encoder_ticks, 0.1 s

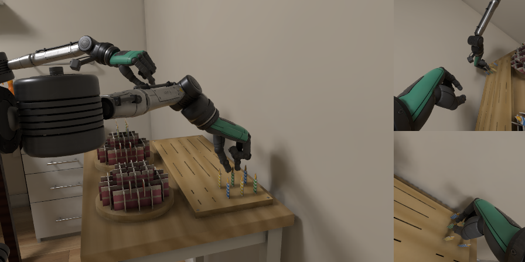R joints 105 12 -98 66 57 -64 68, 700 -1 52, 9 0 -100, 99 -7 9, 1, tips 15 35 125, 16 57 127, 6 44 74, -10 40 66, -21 39 60. L joints 102 88 -78 116 117 -32 -42, 552 255 217, 56 -21 -80, -44 74 -51, 4, tips 15 -33 124, 16 -61 126, 6 -44 74, -10 -40 66, -21 -39 59. Torso joints 180. Base. Camera 399 -671 355, 29 92 -28, 95 -30 -1
3237,2187,936,2801,2694,1315,2826,1,15,35,125,16,57,127,6,44,74,-10,40,66,-21,39,60,3207,3046,1156,3367,3377,1685,1565,4,15,-33,124,16,-61,126,6,-44,74,-10,-40,66,-21,-39,59,180,0,0,2048

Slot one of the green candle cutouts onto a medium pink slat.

3235,2186,923,2801,2692,1326,2836,1,15,34,125,15,62,127,6,44,74,-10,41,65,-21,39,60,3206,3046,1155,3368,3377,1686,1564,5,15,-33,124,16,-61,125,6,-44,74,-10,-40,66,-21,-39,59,181,0,0,2048
